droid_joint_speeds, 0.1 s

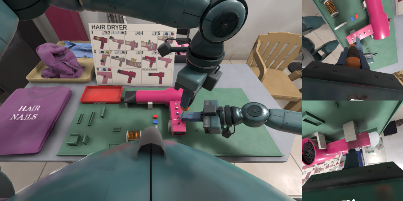R joints 60 74 -95 125 131 -17 -76, 354 -124 93, 24 86 -46, -96 27 0, 0. L joints 114 -3 -98 95 113 -79 -36, 331 -105 228, 1 0 -100, 76 -64 1, 29. Torso joints 408. Base. Head 0 52. Camera 104 0 509, 62 0 -78, 0 -100 0

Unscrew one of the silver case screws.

[0.01, 0.00, 0.00, 0.00, 0.00, -0.01, 0.01, 1.00, 0.23, -0.07, -0.21, -0.07, 0.26, 0.16, 2.08, 1.00, -0.004, 0.000, 0.000, 0.00, 0.00, 0.00]
